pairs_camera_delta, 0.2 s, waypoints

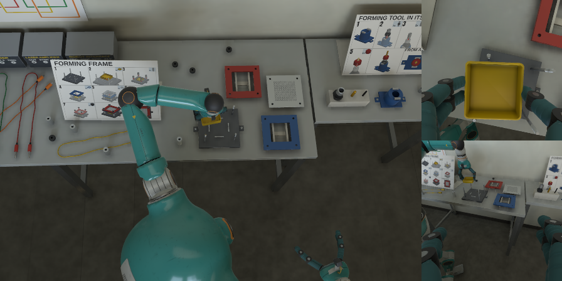R 363 345 1447, -28 -67 69, 95 -30 10, 126, tips 0 -75 146, 12 74 147, -12 74 147. L -6 -108 1769, -8 11 99, 98 -19 10, 74, tips 0 49 146, 12 -43 146, -12 -43 147. Base. Camera 1784, 4 -33 -94

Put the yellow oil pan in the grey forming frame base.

R: position x=+0 y=+0 z=+0 | L: position x=+9 y=+2 z=-3 rotation rx=+0.1 ry=+0.7 rz=+1.6 grip=-15 thumb thumb_x=+0 thumb_y=-18 thumb_z=-2 index index_x=+0 index_y=+14 index_z=-2 middle middle_x=+0 middle_y=+15 middle_z=-1
